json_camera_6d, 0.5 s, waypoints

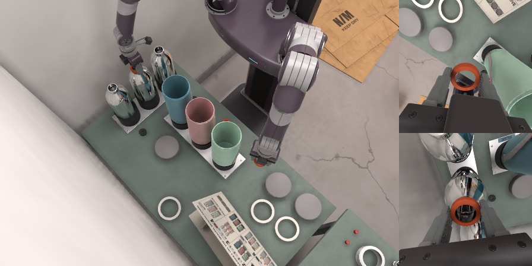R -278 -290 1450, 4 35 94, 64 71 -29, 50. L 235 100 1253, 4 35 94, -93 -32 16, 50. Base. Camera 1574, -4 -35 -94
{"right": {"position": [-0.278, -0.290, 1.450], "rotation": [0.769, -0.609, 0.194, 0.638, 0.713, -0.292], "gripper": 0.050}, "left": {"position": [0.235, 0.100, 1.253], "rotation": [-0.359, 0.880, -0.312, -0.932, -0.323, 0.163], "gripper": 0.050}, "base": [0.000, 0.000, 0.000]}

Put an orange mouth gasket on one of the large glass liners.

{"right": {"position": [-0.277, -0.289, 1.452], "rotation": [0.769, -0.609, 0.194, 0.638, 0.713, -0.292], "gripper": 0.040}, "left": {"position": [0.235, 0.100, 1.253], "rotation": [-0.359, 0.880, -0.312, -0.932, -0.323, 0.162], "gripper": 0.040}, "base": [0.000, 0.000, 0.000]}
